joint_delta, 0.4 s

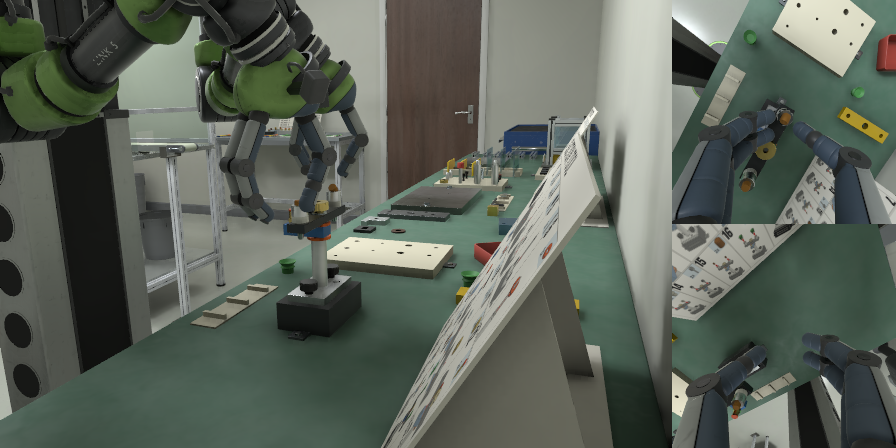R joints 8 -5 121 37 -96 123, 442 -204 209, 0 0 -100, -50 -87 0, 40, tips 0 -29 145, 12 28 147, -12 28 147. L joints -47 2 112 -48 -104 -130, 392 30 213, -5 26 -96, 91 41 7, 19, tips 0 19 145, 12 -18 146, -12 -18 146. Torso joints 816. Base. Camera 711 -693 313, -39 89 -23, 92 39 -3

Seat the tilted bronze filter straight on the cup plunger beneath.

R499500500499500500501t500500500i500501500m500500500 L504500477504515518501t500500500i500500500m500500500 B500500500
